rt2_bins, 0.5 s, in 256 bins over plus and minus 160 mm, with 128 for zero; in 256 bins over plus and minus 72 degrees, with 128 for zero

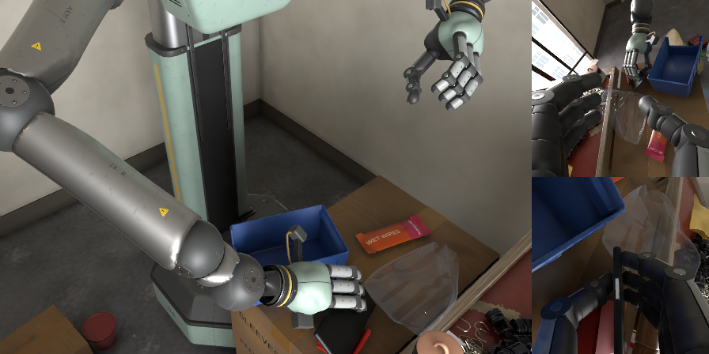R 591 -178 35, 25 78 -58, 62 33 71, 2, tips 0 -12 143, 23 8 146, 0 8 146, -23 8 146. L 518 42 293, 31 -82 -48, -87 -4 -49, 39, tips 0 29 145, 23 -28 147, 0 -28 147, -23 -28 147. Camera 859 -576 711, -57 47 -67, 64 77 -1

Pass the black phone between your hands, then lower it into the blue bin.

0 126 121 174 128 128 128 255 128 127 129 128 128 128 128 127 127 128 128 128 128 128 128 128 128 128 175 128 128 128 128 128 128 128 128 128 128 128 128
